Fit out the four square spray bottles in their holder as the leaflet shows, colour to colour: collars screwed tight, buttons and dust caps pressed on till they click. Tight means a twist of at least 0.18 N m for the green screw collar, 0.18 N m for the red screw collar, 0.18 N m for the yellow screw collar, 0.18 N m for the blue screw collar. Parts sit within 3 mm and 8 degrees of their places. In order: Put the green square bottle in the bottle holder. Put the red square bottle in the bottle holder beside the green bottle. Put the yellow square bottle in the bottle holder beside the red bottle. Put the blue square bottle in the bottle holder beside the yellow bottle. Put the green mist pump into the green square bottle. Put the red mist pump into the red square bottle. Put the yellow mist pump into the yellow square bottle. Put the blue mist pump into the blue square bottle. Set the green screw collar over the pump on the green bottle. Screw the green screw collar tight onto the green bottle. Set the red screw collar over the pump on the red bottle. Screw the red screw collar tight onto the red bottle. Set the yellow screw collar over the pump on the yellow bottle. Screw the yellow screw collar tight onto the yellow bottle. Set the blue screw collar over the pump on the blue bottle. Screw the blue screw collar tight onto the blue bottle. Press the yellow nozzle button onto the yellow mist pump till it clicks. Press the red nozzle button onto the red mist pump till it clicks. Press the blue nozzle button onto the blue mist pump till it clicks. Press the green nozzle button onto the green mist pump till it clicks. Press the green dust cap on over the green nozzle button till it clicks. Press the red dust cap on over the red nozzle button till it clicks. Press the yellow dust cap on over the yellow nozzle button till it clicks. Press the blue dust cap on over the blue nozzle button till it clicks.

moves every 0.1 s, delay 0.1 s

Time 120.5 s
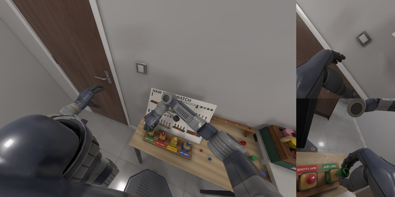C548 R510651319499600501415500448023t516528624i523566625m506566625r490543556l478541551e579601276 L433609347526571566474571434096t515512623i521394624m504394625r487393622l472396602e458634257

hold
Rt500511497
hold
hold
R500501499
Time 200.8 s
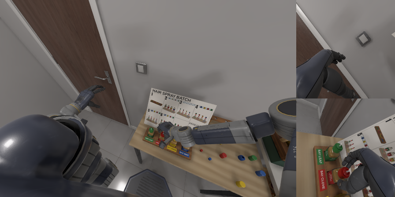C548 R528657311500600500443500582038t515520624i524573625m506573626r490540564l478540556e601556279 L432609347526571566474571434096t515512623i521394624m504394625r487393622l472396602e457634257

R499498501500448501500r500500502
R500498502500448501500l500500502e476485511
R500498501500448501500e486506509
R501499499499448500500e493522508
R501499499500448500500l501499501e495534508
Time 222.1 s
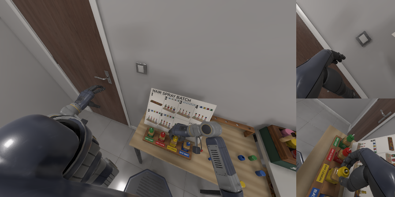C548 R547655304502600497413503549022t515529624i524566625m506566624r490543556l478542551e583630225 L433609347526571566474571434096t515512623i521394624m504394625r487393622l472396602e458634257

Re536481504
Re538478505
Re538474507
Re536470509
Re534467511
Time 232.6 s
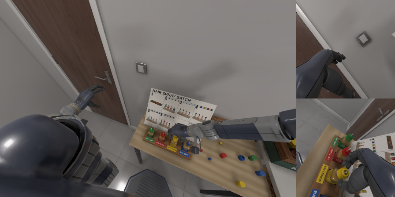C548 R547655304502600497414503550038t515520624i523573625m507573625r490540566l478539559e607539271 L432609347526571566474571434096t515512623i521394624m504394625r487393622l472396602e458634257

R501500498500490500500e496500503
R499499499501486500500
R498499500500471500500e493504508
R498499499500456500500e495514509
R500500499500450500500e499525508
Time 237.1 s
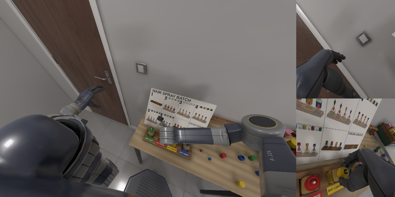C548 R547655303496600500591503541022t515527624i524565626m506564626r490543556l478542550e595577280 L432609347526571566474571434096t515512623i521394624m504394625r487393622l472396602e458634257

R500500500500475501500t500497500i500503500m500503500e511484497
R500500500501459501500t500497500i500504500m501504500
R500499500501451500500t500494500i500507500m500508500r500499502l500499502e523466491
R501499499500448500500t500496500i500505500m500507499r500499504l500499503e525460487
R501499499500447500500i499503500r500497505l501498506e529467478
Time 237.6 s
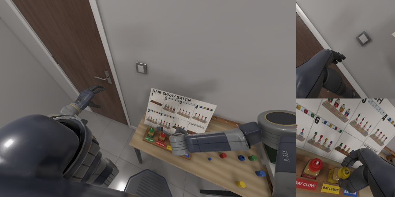C548 R547656303497600498550503587035t515522624i524572626m506571626r490542557l478541552e602568278 L433609347526571566474571434096t515512623i521394624m504394625r487393622l472396602e458634257

R500500499500447501500m500501500r500499506l500499503e535477469
R500499500500447501500e528476471
R500499500501447501500r500501503l500500502
R500499500501447501500r500500502
R499498500500447501500r500500502
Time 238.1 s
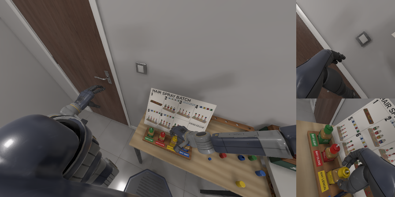C548 R547656303500600496453504588038t515520624i523574626m506574625r490541564l478540557e614552267 L432609347526571566474571434096t515512623i521394624m504394625r487393622l472396602e457634257

R499498500500447500500l500500502
R499498500500447500500e477486517
R499498501500447501500e487504513
R501500500500447501500l501499501e495519510
R501500499500447500500e499532509
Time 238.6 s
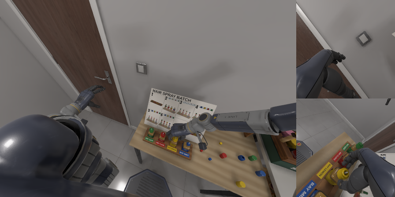C548 R547655303503600498400503506038t515520624i523574626m506574625r490541566l478540559e605541274 L433609347526571566474571434096t515512623i521394624m504394625r487393622l472396602e458634257

R501500499500448499500e497538510
R501500500500448499500e488535514
R500500501499462500500
R499499501499483500500
R498499499
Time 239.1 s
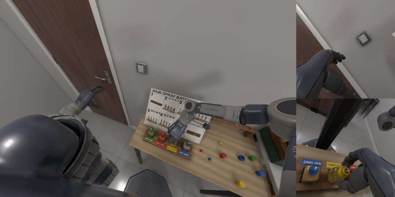C548 R547656304503600501429503430038t515520624i523574626m506574625r490540566l479539560e601556279 L432609347526571566474571434096t515512623i521394624m504394625r487393622l472396602e458634257

hold
hold
hold
R500500499500502500500t500505500i500494500m500495500
R500500499500504500500t500512500i500487500m500488500
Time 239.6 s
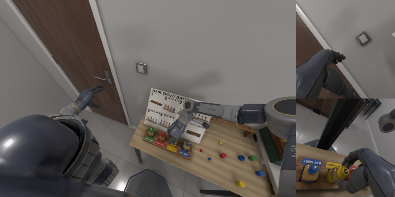C548 R547655304504600501430503429038t515520624i523573626m506573625r490540566l479539560e599556280 L432609347526571566474571434096t515512623i521394624m504394625r487393622l472396602e458634257

R500500499500505500500t500506500i500493500m500494500
R500499499501505500500t501506499i500497499m500497499l500500499
R501499499501507500500t502514496i499495497m500496497r500500497l500500498
R500500499500512500500t503521493i498490496m500492496l501500497
R500500499500528500500t502519494r500500497
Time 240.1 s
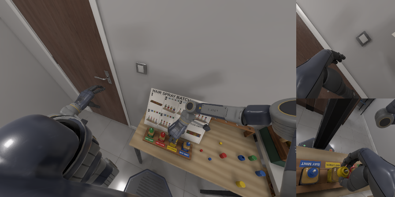C548 R547656304504600501422504438023t515528624i524567625m506566625r490540564l479539558e601556279 L432609347526571566474571434096t515512623i521394624m504394625r487393622l472396602e458634257

R500499498500545500500t502519494i498488497m500491497r500500497l501501497
R500500498500553500500r500500497
R500500498501555500500t503517495i499490497r500500497l500500498
R500500499501555500500t504520494i499489497r500500497l500500498
R499500500501553501500m499491497l500500498
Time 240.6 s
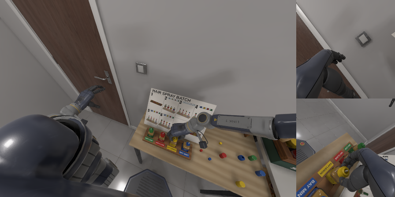C548 R547656304504600497402504522022t513529624i524566625m507566625r490540560l479540554e611549269 L432609347526571566474571435096t515512623i521394624m504394625r487393622l472396602e457634257

R499500500501546501500r500501498l500501498
R499499500500538500500e484487511
R499499500500535500500
R499500500501541500500t505520494r499501499l500501499e497512507
R500500500501549499500e508535502
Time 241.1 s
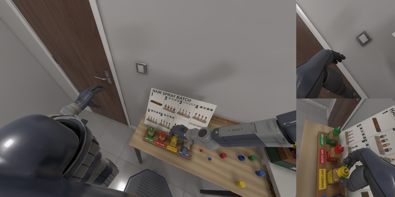C548 R547656304499600496449503586022t513529624i524566625m506565625r490541557l479541552e606540272 L433609347526571566474571434096t515512623i521394624m504394625r487393622l472396602e458634257

R501500498500553499500
R500500498499554499500m500492497r500501499
R498500499500554500500e481544517
R498500499500555500500e475542517
R498500500500555499500e473540515
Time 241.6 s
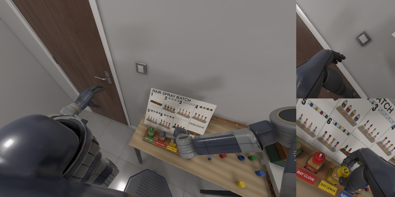C548 R547656303496600498546504589022t514529624i525566625m506565625r490542556l478541551e605562276 L432609347526571566474571434096t515512623i521394624m504394625r487393622l472396602e457634257

R498500500500553499500e474537511
R498500499500536499500
R499500499500514500500
hold
hold
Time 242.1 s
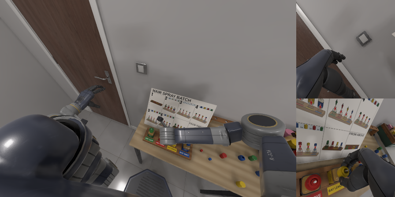C548 R547656303496600500590504544022t514529624i525566625m506565625r490542556l478541551e595577280 L433609347526571566474571434096t515512623i521394624m504394625r487393622l472396602e458634257

R500500499500504500500t503512497i498493498m500495498
Rt500502500i500499500m500499500
R500500500500488500500t500499500i500501500m500501500e505490500
R500500500501468500500t500498500i500502500m500503500
R501500499501455501500t500497500i500504500m500504500e521471492
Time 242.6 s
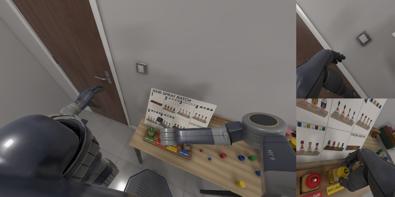C548 R547656303496600499584503554025t514527624i525567625m506566625r490542556l478541551e596575281 L433609347526571566474571434096t515512623i521394624m504394625r487393622l472396602e458634257

R501499499500450501500t500494500i500506500m500507500r500499501l500499501
R501499499500448500500r500497503l501498503
R500500498500447500500i499502500r500499506l501498505e532473475
R500500498500447500500t501499500r500499505e534481468
R500499499500447500500m501500500e527480471
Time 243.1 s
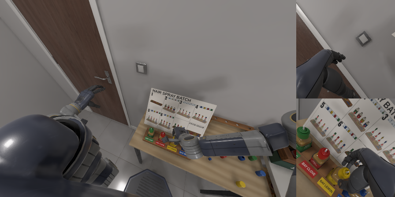C548 R547656303499600496504504600037t514521624i524573625m506573625r490540561l479539555e609560273 L433609347526571566474571434096t515512623i521394624m504394625r487393622l472396602e457634257

R500499499500447501500r500500502l500500502
R500499500501447501500r500500502
R499498501501447501500r500500502l500500502
R498498502500447501500r500500502l500500502e472473520
R498498501500447501500r500500502e478491517
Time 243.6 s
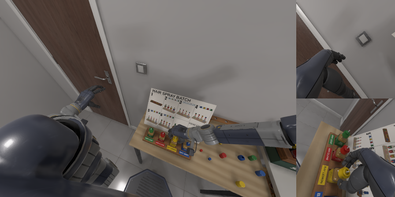C548 R546656304502600498417503556037t515521624i524573625m507573625r490540564l479539558e610543269 L432609347526571566474571434096t515512623i521394624m504394625r487393622l472396602e458634257

R500499499499447500500e490510512
R501499499499447500500e498525509
R502500500500448500500e500536508
R501500500500448500500e495540510
R501500500500451499500e486533514
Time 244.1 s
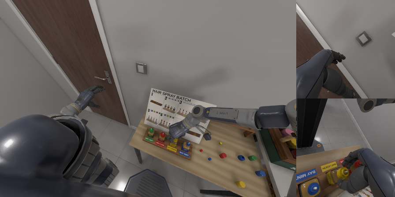C548 R547656304503600500409503459037t515521624i524573625m507573625r490540566l478539559e605549276 L432609347526571566474571434096t515512623i521394624m504394625r487393622l472396602e457634257

R500499500500470499500
R498499500500490500500
hold
hold
R500499499500502500500t500504500i500496500m500497500
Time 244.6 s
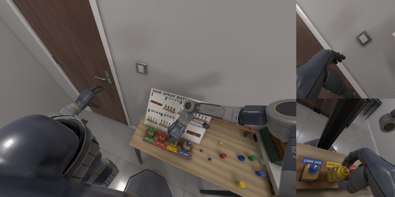C548 R547656304504600502430504429037t515521624i524573625m507573625r490540566l478539559e601558279 L433609347526571566474571434096t515512623i521394624m504394625r487393622l472396602e458634257

R500499499500504500500t500512500i500488500m500489500
R500500499500505500500m500489500
R500500498500505500500t500502499i500499499m499500500
R500500499500507500500t501509497i499497498m499500499r500500498l501500498
R500500499500512500500t502517494i498493497m499496497r500500497
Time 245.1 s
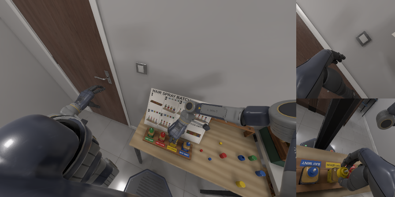C548 R547656304504600501424504435025t515526624i524567626m506567625r490540566l478539559e602557279 L433609347526571566474571434096t515512623i521394624m504394625r487393622l472396602e458634257

R500500499500528500500t502518494i498490497m500493497r500500497l501500497
R501500499500545500500t503518495i498488497m500491497r500500497
R501500498501553500500r500500497l501500498
R500500498501555500500r500500497l500500498
R499500499501555501500t503519494i499489497m500493498r500500497l500500498
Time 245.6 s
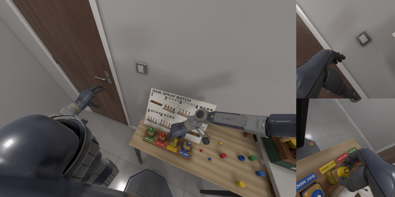C548 R547656304504600498400504501022t514529624i523566625m506565624r490540561l479539555e611553270 L432609347526571566474571434096t515512623i521394624m504394625r487393622l472396602e457634257

R499500499500552501500
R499500499500541500500r500501497l500501498
R499500499501529500500
R499500499501524500500e491495507
R499500499500522500500t504519494r499501499l500501499e495501505
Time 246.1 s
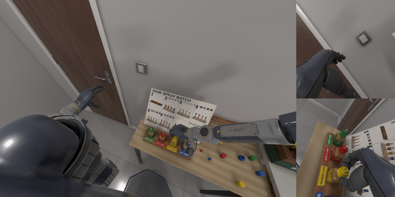C548 R547656303500600496430503571022t514529624i524566625m506565625r490541557l479540552e608541271 L433610347526571566474571434096t515512623i521394624m504394625r487393622l472396602e458634257

R500500499500525499500e498507504
R499500499500537500500e505524501
R499500499500548500500t504519494r500502499l500501499e512543498
R500501498500553499500
R500501498500554499500e489549513
